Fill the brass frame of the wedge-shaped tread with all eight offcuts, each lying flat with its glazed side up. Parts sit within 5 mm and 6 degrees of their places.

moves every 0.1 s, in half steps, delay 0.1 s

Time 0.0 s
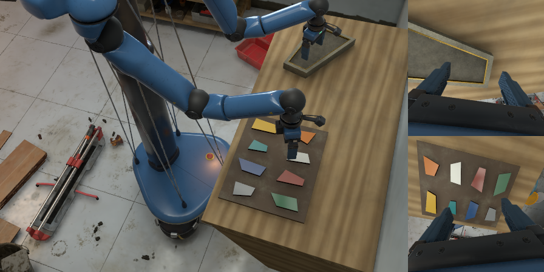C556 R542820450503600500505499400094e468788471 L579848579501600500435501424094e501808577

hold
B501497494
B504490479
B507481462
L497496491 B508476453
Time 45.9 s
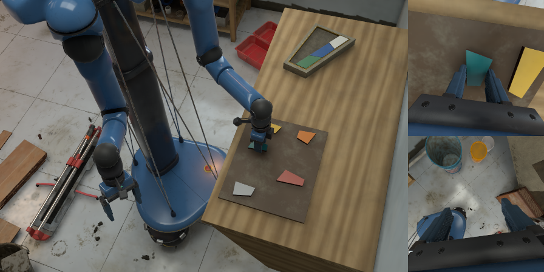C556 R407831400506595468424484438094e392813488 L521870482500600499539501592038e476813548

L501474498
L502486501
hold
L500498500
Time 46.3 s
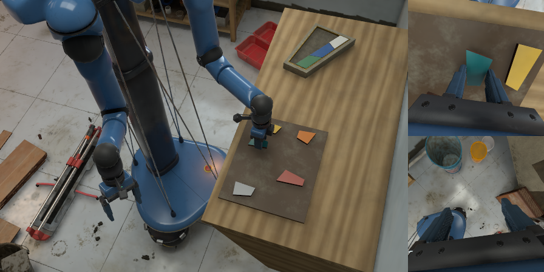C556 R407831399506595468424484438094e392813488 L521866482500600499539501592038e476813548

hold
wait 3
L509488511500506500500
L520476525501514498500
L532474539497522495500
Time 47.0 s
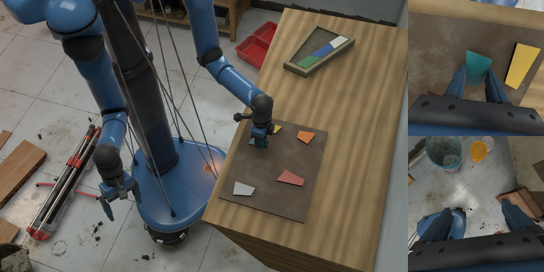C556 R407831399506595468424484438094e392813488 L523864483500600499542501591038e476813549

L542478548493530494500
L545484553493532489500
L542490556494532486500
L540492556494530484500
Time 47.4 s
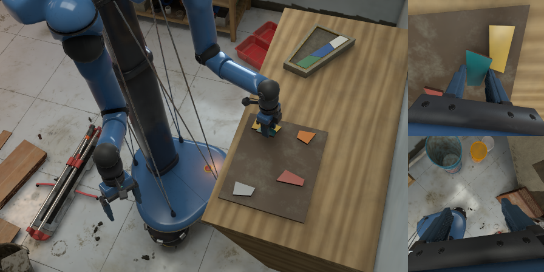C556 R407831399506595468424484438094e392813488 L531860492504600494559502581038e473814553

L538492555493530481500
L535494556496530480500
L533494558500530479500
L533492558504530480500
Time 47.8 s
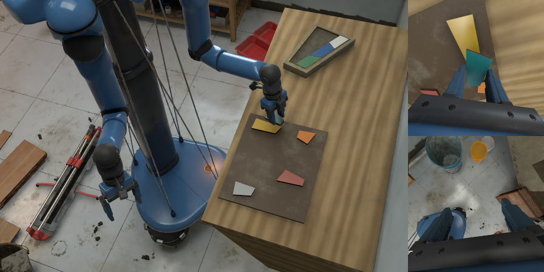C556 R407831399506595468424484438094e392813488 L540858506517598487578495563038e464813560

L532492560506530481500
L532494562509530484500
L531496564514530488500
L533498566515532490500
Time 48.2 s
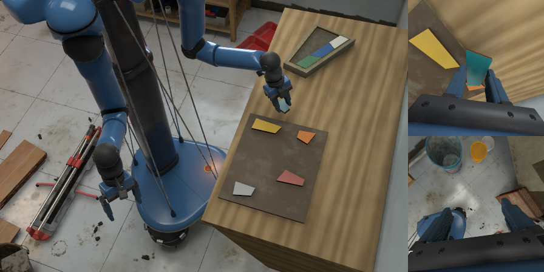C556 R407831400506595468424484438094e392813488 L546857518525596486588483545038e460813561

L533498566517532492500
L530496567518532495500
L528496567518532495500
L526496568518530495500
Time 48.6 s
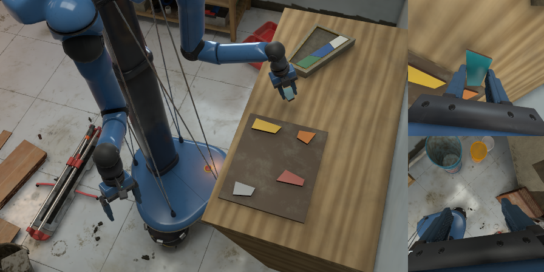C556 R407831399506595468424484438094e392813488 L554856534528596491595473516038e461813558

L524498568518530497500
L522500565516532501500
L521502564518532503500
L519502564517530507500
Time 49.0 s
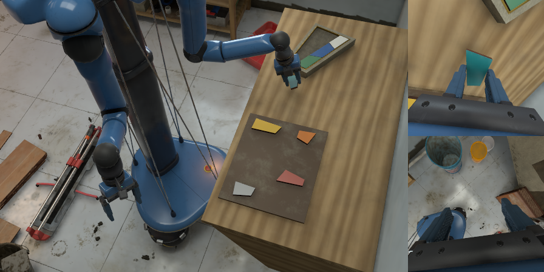C556 R407831399506595468424484438094e392813488 L559856547528596496596472493038e463813556

L517502563515530513500
L515504563512530516500
L515504563509530517500
L514504565507530519500
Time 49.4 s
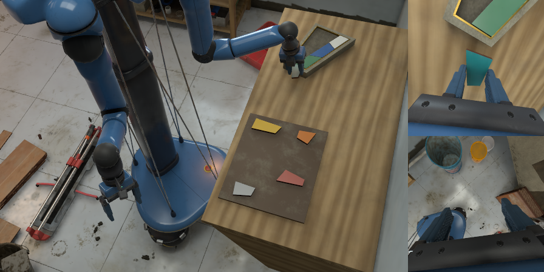C556 R407831399506595468424484438094e392813488 L563857563518598500592483465038e476814556

L512506566505530518500
L509508567504532516500
L507510567502532513500
L507512561501528511500
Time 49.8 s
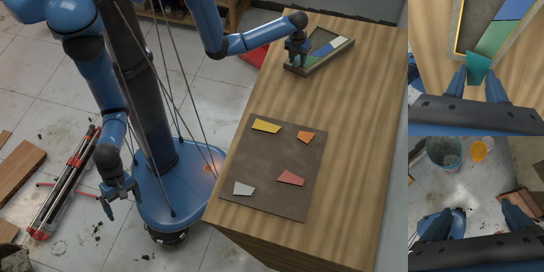C556 R407831399506595468424484438094e392813488 L565859578505600501582496444038e487812560

L505516554500526508500
L503520538501518504500
L502520521500510500500
L499512510
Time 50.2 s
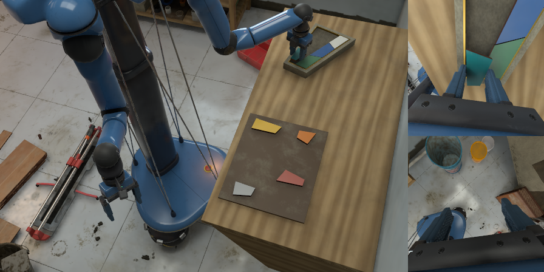C556 R407831400506595468424484438094e392813488 L566863588500600500572500431038e491811563

hold
hold
hold
L501500498500502500500
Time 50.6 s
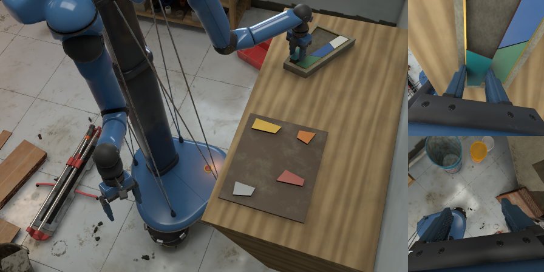C556 R407831399506595468424484438094e392813488 L566864589500600500571500430038e491811563

L499502498
L499504498
L501506498
L501508498
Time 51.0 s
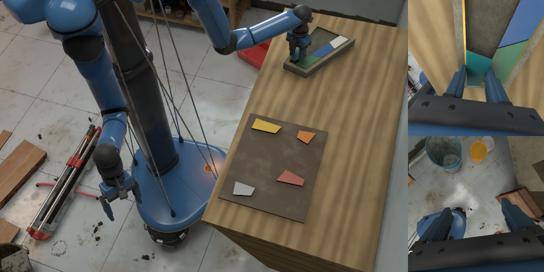C556 R407831400506595468424484438094e392813488 L566865589500600500571500429038e491811562

L500508500
L500508500
L498506499
hold
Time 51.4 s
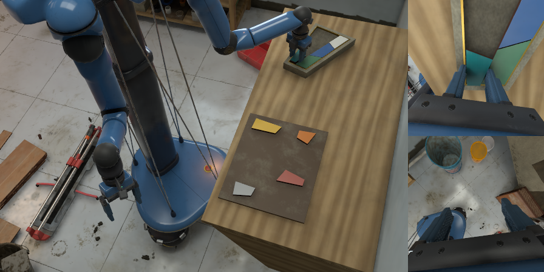C556 R407831400506595468424484438094e392813488 L566867589500600500571500429038e491811562

L500500500
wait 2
L500500500
L500502500500500500514
L500502500500500500507
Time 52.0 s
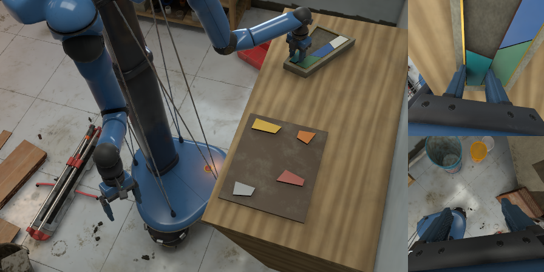C556 R407831399506595468424484438094e392813488 L566867588500600500571500429038e491811562

hold
hold
hold
hold
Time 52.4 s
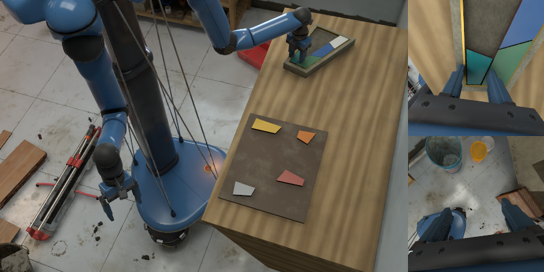C556 R407831399506595468424484438094e392813488 L566867588500600500571500429045e491811562

L501498498
L504482493502496499500
L509466484504490495500
L514464467503480488500
L516470453505474485517
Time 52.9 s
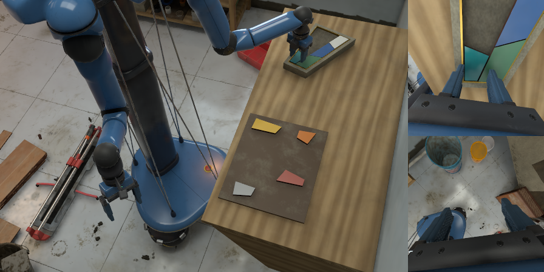C556 R407831400506595468424484438094e392813488 L568863586503600502575499434045e489812561

L515476450504472478500
L510482451503470476500
L508486452501472475500
L508490452499474475500
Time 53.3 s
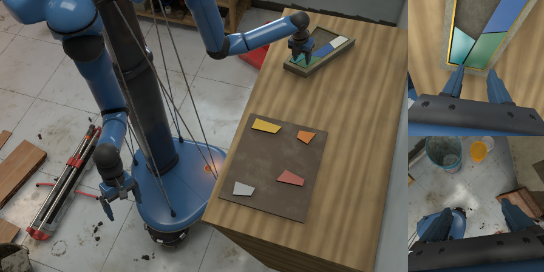C556 R407831399506595468424484438094e392813488 L571858575518598507586487451050e481813557

L505492454497472474500
L503492453493472475500
L502494452490472478500
L500494452487472480500
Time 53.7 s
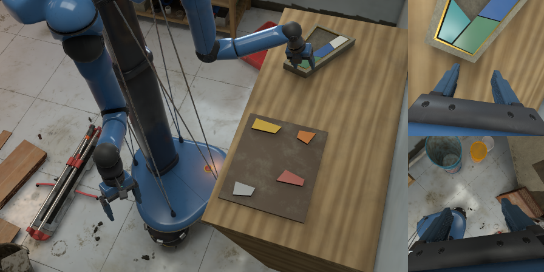C556 R407831400506595468424484438094e392813488 L572856564535593510591469471062e471814555

L499496448484472485500
L495498446480470490500
L491498445477470493500
L485498445476470495500
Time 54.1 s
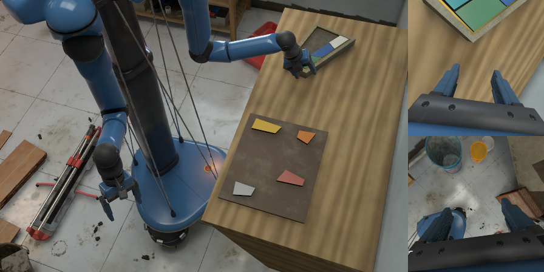C556 R407831399506595468424484438094e392813488 L571855553542590507591458497062e467814556

L480500446478470498500
L479500446477470499500
L476500447477470499500
L471502450477470499500
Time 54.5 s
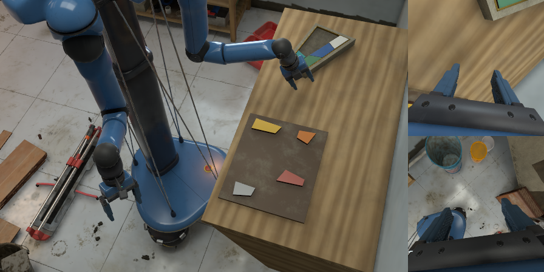C556 R407831399506595468424484438094e392813488 L567855542543590502588457522062e464813557

L467504450477470501500
L466504452477470501500
L464504452478470504500
L460506451478470504500
